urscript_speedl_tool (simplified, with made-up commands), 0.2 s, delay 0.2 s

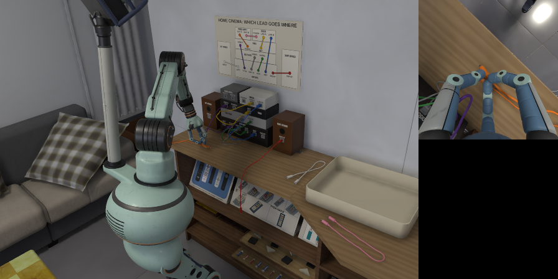R -105 871 1685, 28 94 -19, -78 34 53, 4, tips 0 -15 147, 7 3 138, -7 3 138. Base. Camera 923, -3 45 89, 100 7 0

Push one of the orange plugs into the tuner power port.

speedl(in_tool([0.000, 0.000, 0.000, 0.00, 0.00, 0.00]), a=5)
rq_move(255)
set_thumb([0.000, -0.008, -0.003])
set_index([0.000, 0.000, 0.000])
set_middle([0.000, 0.000, 0.000])
set_base([0.000, 0.000, 0.00])
